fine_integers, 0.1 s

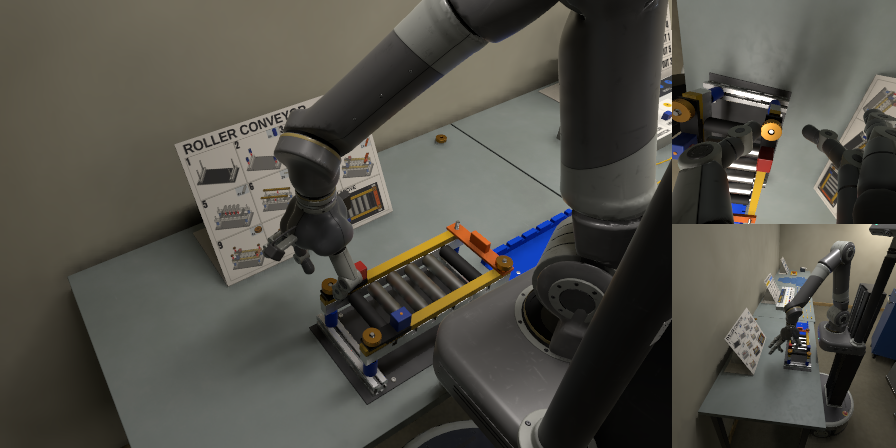R 367 228 949, 4 -5 -100, 98 22 3, 55, tips 0 -43 176, 30 109 169, 0 35 178, -30 108 169. Base. Camera -179 523 1635, 64 -38 -67, -52 -85 -1
36723,22794,94948,19306,24020,-156,5514,0,-4306,17607,3034,10868,16932,0,3537,17792,-3034,10843,16944,0,0,0

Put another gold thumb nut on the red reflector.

38124,22993,94936,19352,24064,126,10882,0,-7707,17307,3034,12168,15932,0,6237,17792,-3034,12243,15944,13,0,-4
